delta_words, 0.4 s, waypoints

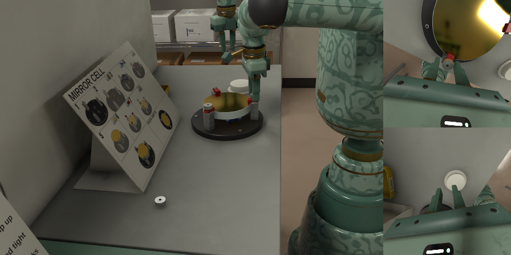R 99 429 1385, 0 100 -1, 95 0 32, 24. L 151 485 1081, 0 100 0, -10 0 99, 34. Base. Camera 587, -4 48 88, 100 8 0

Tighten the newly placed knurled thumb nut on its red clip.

R right 0 L up 1 cw 6 close 34 B500500500
